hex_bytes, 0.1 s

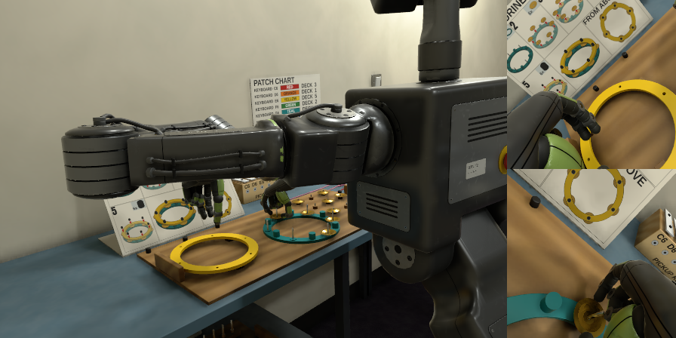R 43 419 1151, 1 100 1, -69 0 72, 23, tips 17 20 107, 16 73 108, 7 44 68, -10 41 60, -22 40 54. L -117 298 862, 0 100 0, 51 0 -86, 37, tips 15 -21 124, 24 -73 125, 7 -73 125, -10 -40 66, -21 -39 60. Base. Camera 439, -2 22 98, 100 7 0

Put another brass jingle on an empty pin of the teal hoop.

7ED8027B4800800800B447FF7DB80C80081C8008008008008008008008008008008008008008008008009BC800800800800800800800800800800800800800800800800800800
